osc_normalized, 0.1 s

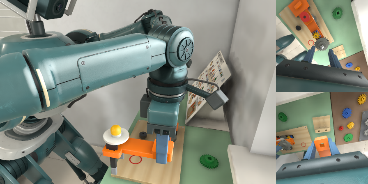R 451 -211 977, 0 0 -100, 0 -100 0, 39. L 433 -8 948, 0 0 -100, 70 -71 0, 45. Base. Camera 483 -530 1253, -23 88 -42, 97 25 0

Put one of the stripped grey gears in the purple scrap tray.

[0.000, 0.000, 0.000, 0.000, 0.000, 0.000, 0.47, 0.002, 0.004, -0.038, 0.000, 0.000, 0.000, 0.19, 0.000, 0.000, 0.000]
